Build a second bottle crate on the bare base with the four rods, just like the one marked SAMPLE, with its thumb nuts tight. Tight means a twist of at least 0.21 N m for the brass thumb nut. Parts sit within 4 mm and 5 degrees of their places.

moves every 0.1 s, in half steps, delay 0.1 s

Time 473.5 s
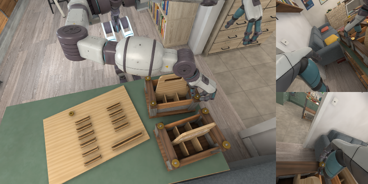C560 R561650333501600501591500459017t520539653i533574654m509580655e425587365 L616618403500600500466500594119t521514652i530370654m506370654e617628521

R499498497498544499500t507531488i498486495m499481492
R499498497500544500500i498487495e521460515
R499498497499544502500m499480491
R499498497497542501500t511531488i497489495
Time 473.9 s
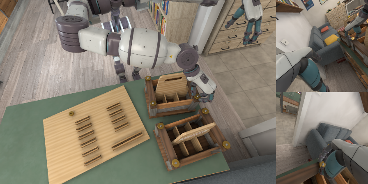C560 R561650333501600500574499432016t516540652i535572654m509581655e428578368 L616618403500600500466500594119t521514652i530370654m506370654e617628521

R501498498499528502500
R500500500501510503500
Rt515530489m498479491
hold
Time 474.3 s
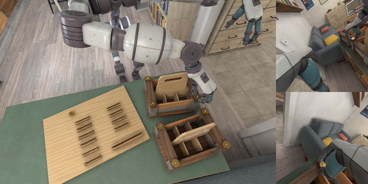C560 R562650333500600500562500422015t514541652i534571653m510582655e432575370 L616618403500600500466500594119t521514652i530370654m506370654e617628521

Rt516530489i497489496
hold
R498500499t513523492i497492497m500484493
R498500499500498500500t504508498i499497499m500494498
R498498499500494500500t500499500i500500499m499500500
Ri500501500m500501500
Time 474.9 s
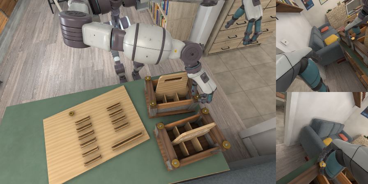C560 R562650333500600500564500423016t514540652i534572653m509582655e432575370 L616618403500600500466500594119t521514652i530370654m506370654e617628521

Rt500499500
Ri500501500m500501500
Rt500497500i500502500m500502500
Rt503492500i500509500m500506499
Rt505489501i500515500m500508499
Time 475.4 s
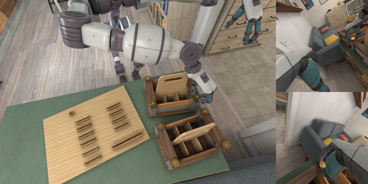C560 R561650333500600500564500424021t514538652i535575653m508584656e431575369 L616618403500600500466500594119t521514652i530370654m506370654e617628521

Rt506492501i500516500m500505499
Ri499509501m500501500
Rt503499501i499501501m501498500
Ri499497501
